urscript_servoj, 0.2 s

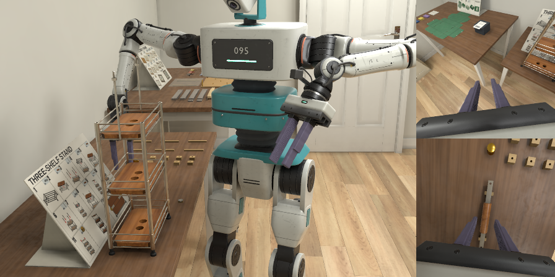R joints 59 115 -117 117 -107 35 -12, 117 -524 69, 0 0 -100, -33 94 0, 50. L joints 115 77 -118 133 69 -49 37, 472 233 322, 57 -29 -76, -46 -89 0, 32. Torso joints 400. Base. Camera 1500 557 729, -85 -43 -31, -44 90 -4
servoj([1.0362, 2.0071, -2.0468, 2.0465, -1.8759, 0.6179, -0.2009]) # right
rq_move(155) # right
servoj([2.0096, 1.3425, -2.0650, 2.3131, 1.2010, -0.8539, 0.6405]) # left
rq_move(190) # left
set_torso([0.400])
set_base([0.000, 0.000, 0.0000])

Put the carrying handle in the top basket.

servoj([1.0414, 1.9308, -2.1114, 1.9928, -1.9221, 0.5569, -0.1380]) # right
rq_move(167) # right
set_base([0.000, 0.000, 0.0004])
